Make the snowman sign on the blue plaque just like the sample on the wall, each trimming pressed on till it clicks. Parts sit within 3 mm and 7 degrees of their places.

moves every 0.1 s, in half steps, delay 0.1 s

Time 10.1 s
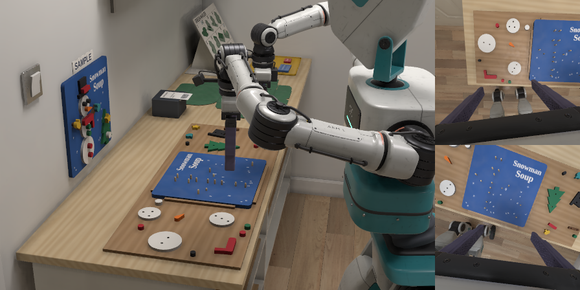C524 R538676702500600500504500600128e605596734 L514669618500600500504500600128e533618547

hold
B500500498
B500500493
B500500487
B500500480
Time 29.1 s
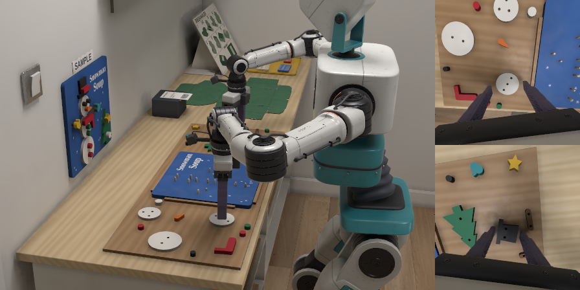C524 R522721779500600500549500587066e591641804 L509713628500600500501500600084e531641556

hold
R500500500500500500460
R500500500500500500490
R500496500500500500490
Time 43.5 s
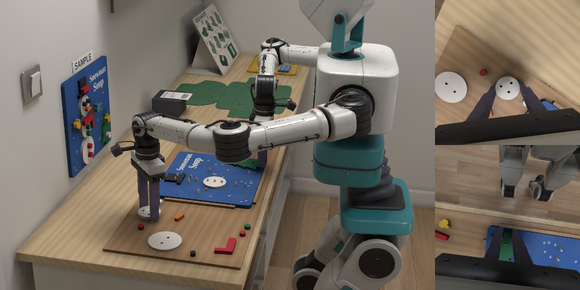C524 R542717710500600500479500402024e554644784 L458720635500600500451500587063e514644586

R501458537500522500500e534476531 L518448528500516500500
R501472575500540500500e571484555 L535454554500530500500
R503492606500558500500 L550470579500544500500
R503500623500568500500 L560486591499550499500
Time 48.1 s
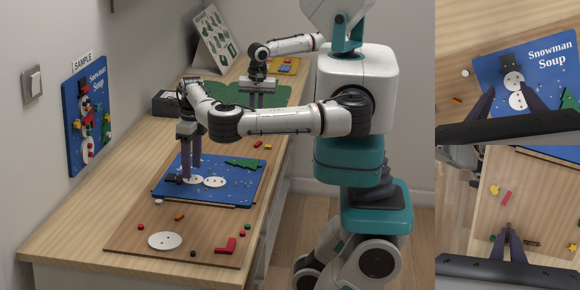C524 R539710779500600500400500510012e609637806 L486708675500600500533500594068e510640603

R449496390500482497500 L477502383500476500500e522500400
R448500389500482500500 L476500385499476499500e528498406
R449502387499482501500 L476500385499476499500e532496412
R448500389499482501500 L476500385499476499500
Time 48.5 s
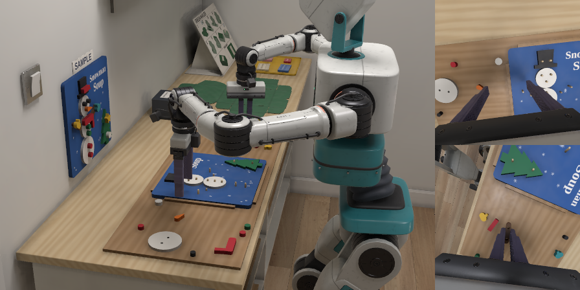C524 R528708756500600501400500496012e586637803 L481708650499600500515500599102e515639582

R448498389499482501500e393500447 L477498383499476499500
R449500390497480500500e396498436 L477500383500476500500
R449502390499480501500e402500429 L477502386500476500500
R449502390499482501500e411504423 L479506388499478499500
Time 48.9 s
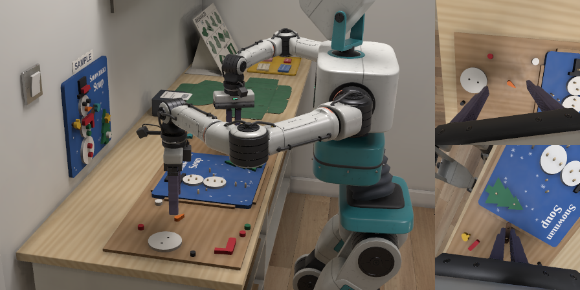C524 R517708731500600500402500482012e562638791 L476708624500600501497499600102e523638565

R448498389499482501500e417498415 L478506395499478499500
R449500393499482501500 L486520421500484500500
R454502400499482501500 L492530452499490501500
R465508426499486501500 L495520479
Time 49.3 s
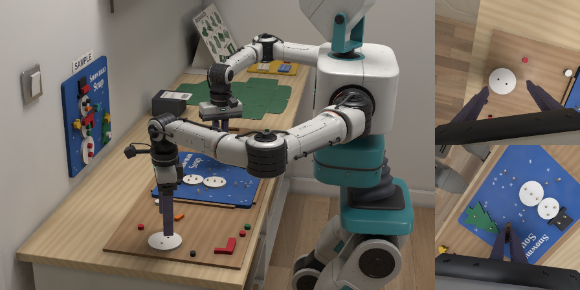C524 R506708707501600501405501468012e543638772 L472711602500600501482499598102e531639556

R478514456499492501500 L497506494
R491518481
R497516494
hold
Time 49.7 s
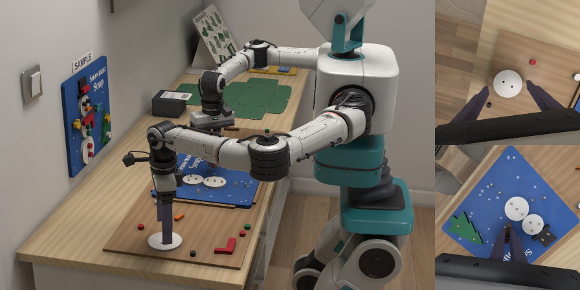C524 R501711695501600500408501461012e537640761 L472713600500600500480500598102e532640555

hold
hold
R500506500 L501518501
R500512500500500500494 L500534503
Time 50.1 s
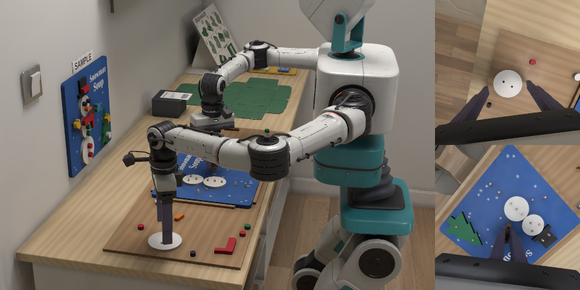C524 R501712695500600500408500462012e538640761 L472713600500600500480500598102e532640555

R500514500500500500494 L499536501
R500512500500500500494 L500526500
R500512500 L500518500
R500510500 L500512500
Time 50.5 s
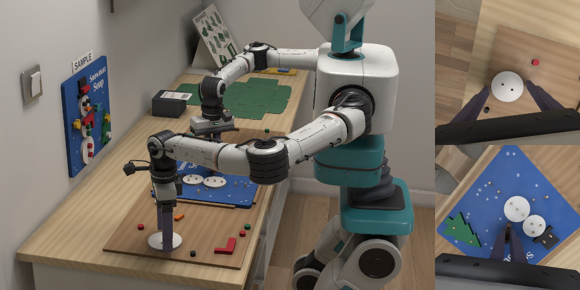C524 R501714695500600500408500462012e538642761 L472719600500600500480500598102e532642556

R500506500 L500506500
hold
hold
R500508500
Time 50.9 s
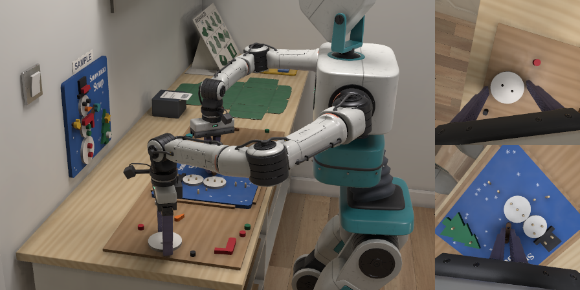C524 R501716695500600500408500462012e538643761 L472722600500600500480500598102e532643556

R500516500
R500514500
R500508500500500500514 L500500500500500500460
R500504500500500500505 L500500500500500500460
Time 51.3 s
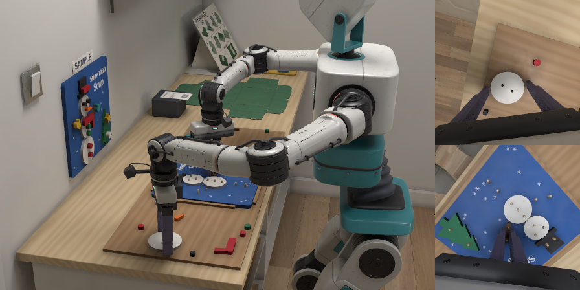C524 R501719695500600500408500462012e538644760 L472722600500600500480500598102e532643556

L500500500500500500460
hold
L500500500500500500460
L500500500500500500490
